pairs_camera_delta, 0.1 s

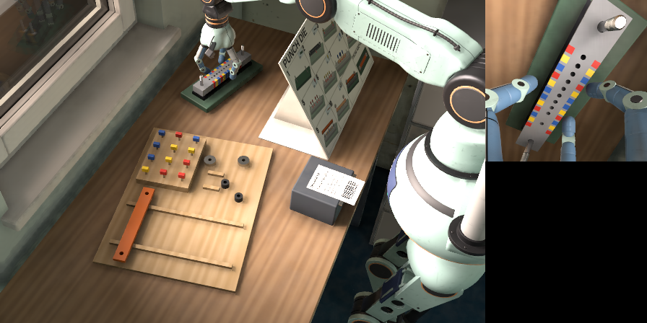R -63 -260 1682, 2 68 73, -75 -47 46, 62, tips 0 -47 146, 28 19 145, -29 21 145. Base. Camera 1149, 1 -66 -75

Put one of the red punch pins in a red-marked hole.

position x=-3 y=-7 z=-8 rotation rx=+0.0 ry=-0.2 rz=-0.2 grip=+2 thumb thumb_x=+0 thumb_y=+7 thumb_z=+0 index index_x=+6 index_y=+0 index_z=+1 middle middle_x=-5 middle_y=+0 middle_z=+1
